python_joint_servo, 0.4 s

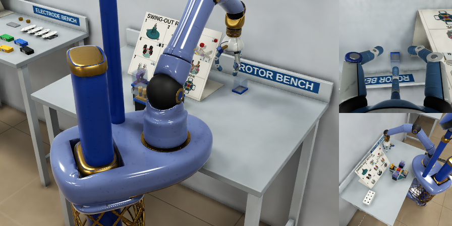R joints -39 40 3 82 -1 57 -48, 466 356 144, -1 2 -100, 0 100 2, 62, tips 0 -39 146, 34 20 147, -33 19 146. Torso joints 594. Base. Camera -309 -1078 943, 28 80 -53, 94 -34 -1
arm.servo_j([-0.672, 0.703, 0.059, 1.431, -0.022, 1.003, -0.845])
arm.gripper.move(0.062)
arm.move_thumb(0.000, -0.039, 0.146)
arm.move_index(0.034, 0.020, 0.147)
arm.move_middle(-0.033, 0.019, 0.146)
torso.move(0.594)
base.move(0.000, 0.000, 0.000)

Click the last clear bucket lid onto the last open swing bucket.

arm.servo_j([-0.663, 0.984, 0.054, 0.976, -0.036, 1.167, -0.858])
arm.move_thumb(0.000, -0.040, 0.146)
arm.move_index(0.033, 0.019, 0.146)
